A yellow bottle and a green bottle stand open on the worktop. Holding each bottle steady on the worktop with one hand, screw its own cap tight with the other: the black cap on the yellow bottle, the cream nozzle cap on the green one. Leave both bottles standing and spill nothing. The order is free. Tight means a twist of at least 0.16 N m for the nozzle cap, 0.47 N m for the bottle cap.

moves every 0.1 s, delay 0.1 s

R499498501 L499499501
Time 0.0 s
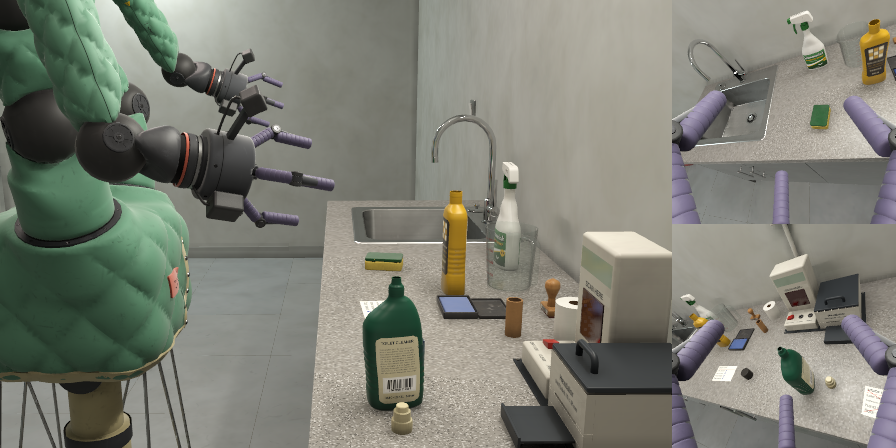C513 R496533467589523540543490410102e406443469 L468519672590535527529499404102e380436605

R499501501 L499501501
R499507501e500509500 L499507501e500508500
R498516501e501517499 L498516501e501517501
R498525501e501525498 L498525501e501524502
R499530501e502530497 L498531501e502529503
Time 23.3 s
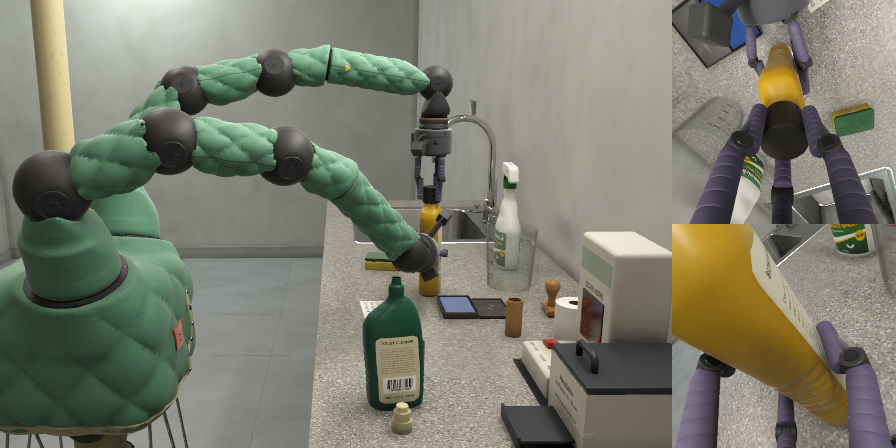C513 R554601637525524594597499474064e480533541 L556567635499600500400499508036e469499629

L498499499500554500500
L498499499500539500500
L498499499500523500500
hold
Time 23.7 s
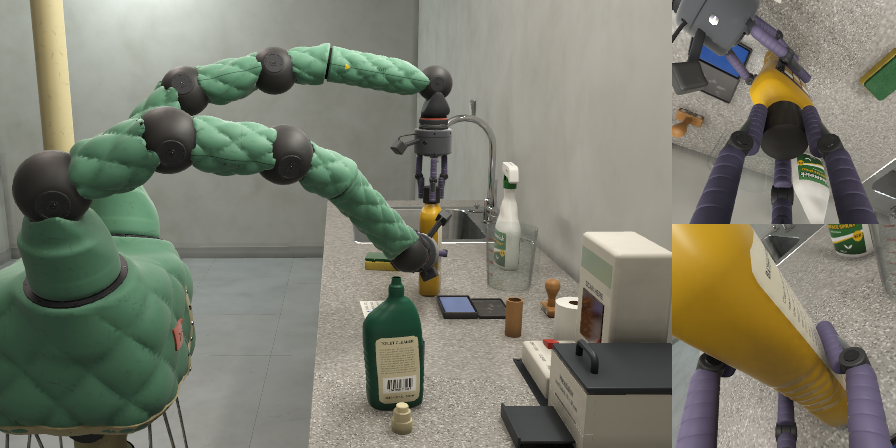C513 R554601637527524593596500472064e479532541 L556567636500600500418500557036e468498629

hold
hold
hold
R498501498500498500532 L498499499500502501520
hold
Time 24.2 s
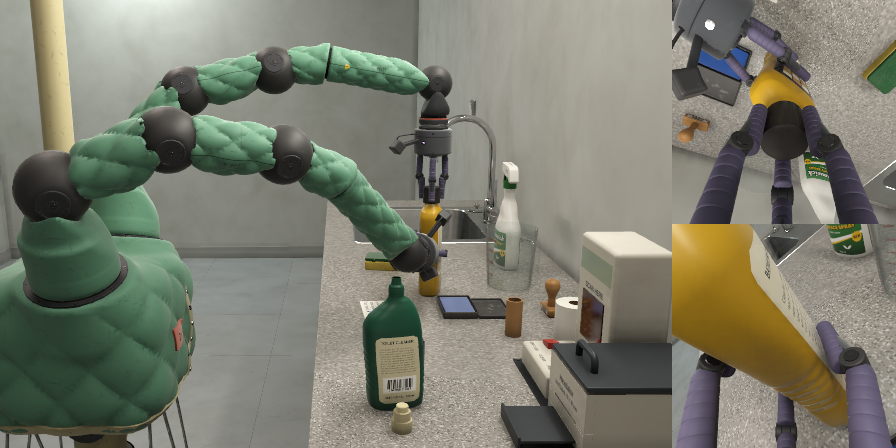C513 R554601637527524593596500472064e479532541 L556567636500600500420500560036e468498629

hold
hold
R499498499
L498497498500501500500
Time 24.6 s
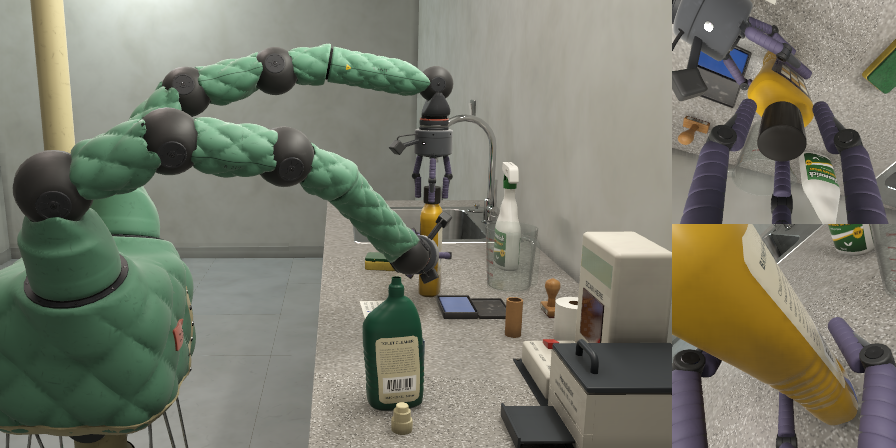C513 R554602636526524593596500473092e480533541 L556567636499600500421499561056e469498629

hold
hold
R497496493 L497492499
R494492482 L495480498
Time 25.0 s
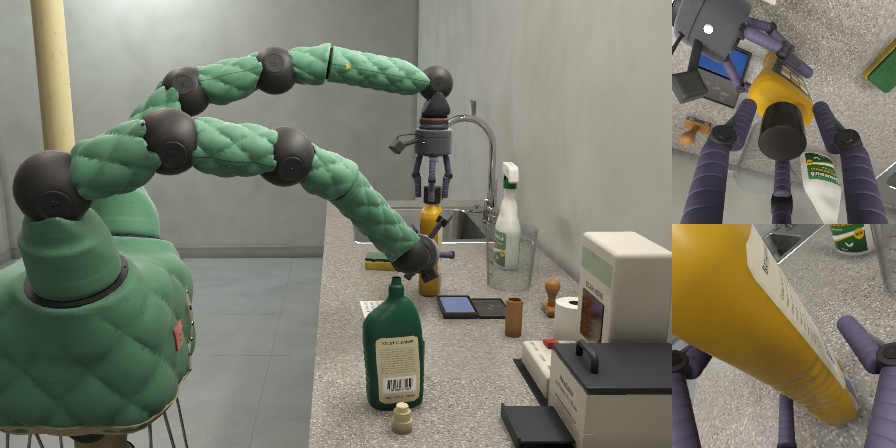C513 R554601636526524594596500474096e480533541 L556567635499600500421499562056e469498629

R490487467 L490467495500498498540
R486482453 L485458489501494496540
R482480444498501498460 L482463482501489494540
R478482440494502494460 L481479476501484491540
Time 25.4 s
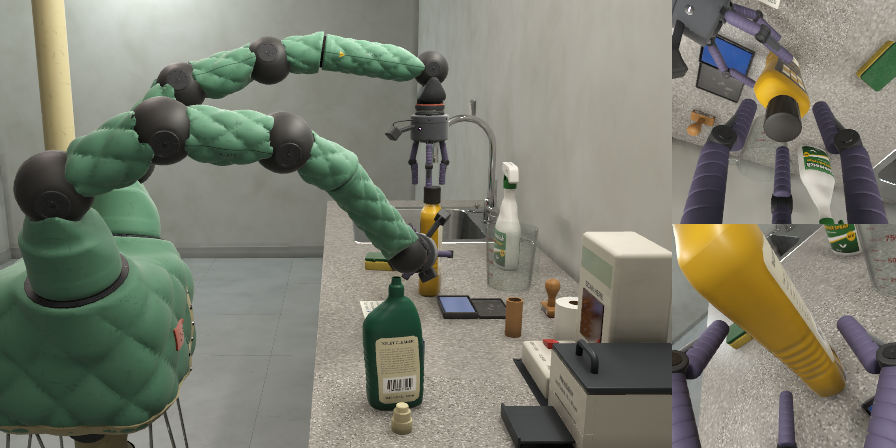C513 R551598626526524593596499473096e479527534 L553557634502600501419501559056e465493629

R476487440490504490460 L481496472500481490540
R474492443486505487500 L481505471499479488540
R472496446483506486467 L481508470499479488500e467485494
R471498447481506485500 L481509470498479487500
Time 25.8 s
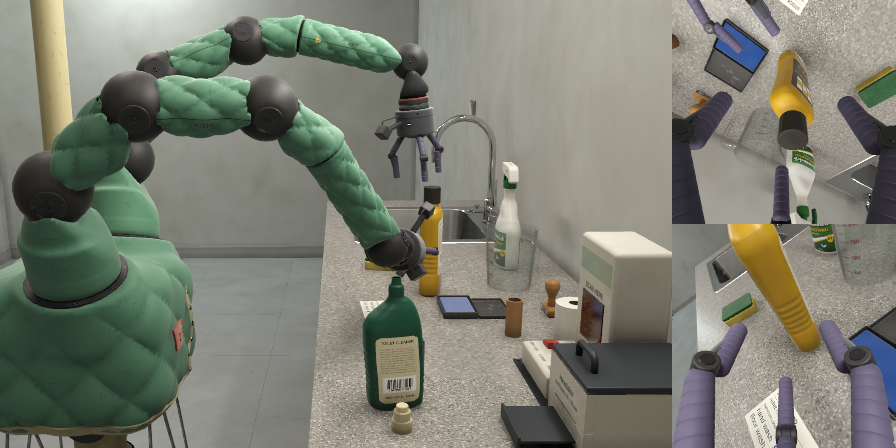C513 R544594607534531589594486469060e474512521 L548556625513599502409511540099e454483628

R471498447479506486500 L481509469498479487500
R471499446479505487500e468466473 L481509469497479487500
R470499446478504488500e467469475 L481509469496479487500
R470499445477504489500e463470476 L482509469495479487500
